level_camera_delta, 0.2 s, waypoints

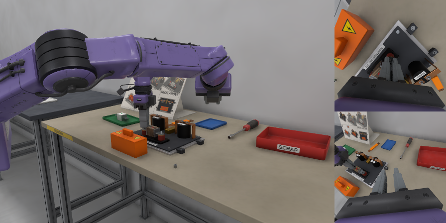R 136 176 825, 13 58 81, 99 0 -16, 22. L -96 316 1032, 0 100 0, 24 0 97, 9. Base. Camera 381, -1 25 97, 100 2 0

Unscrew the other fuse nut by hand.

R500500500 L500500500500500500510 B500500500
